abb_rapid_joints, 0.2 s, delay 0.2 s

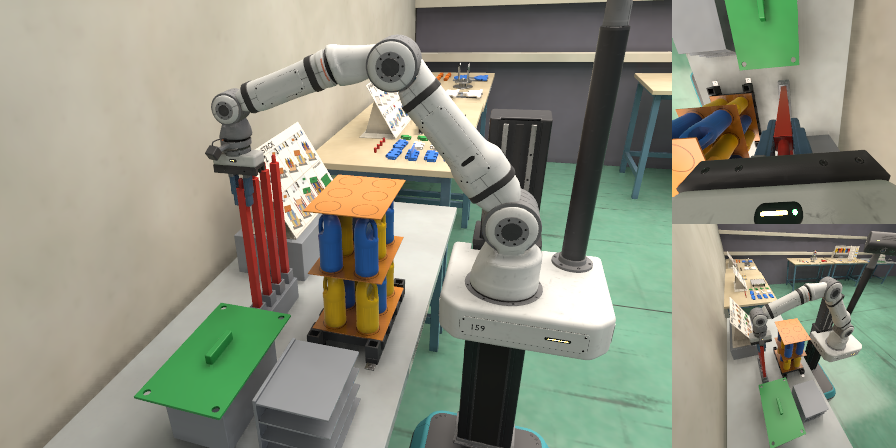R joints 86 32 77 0 70 93, 100 -607 407, 1 0 -100, 0 -100 0, 20. Torso joints 553. Base. Camera 1071 -20 868, -85 -31 -43, -32 95 -5
MoveAbsJ [86.3,32.5,77.3,0.3,70.1,93.4], vmax, fine, tool0;
g_MoveTo 19.8;
Set_torso [552.7];
Set_base [0.0,0.0,0.0];

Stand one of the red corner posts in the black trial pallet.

MoveAbsJ [86.4,32.3,76.9,0.3,70.7,93.4], vmax, fine, tool0;
g_MoveTo 13.6;
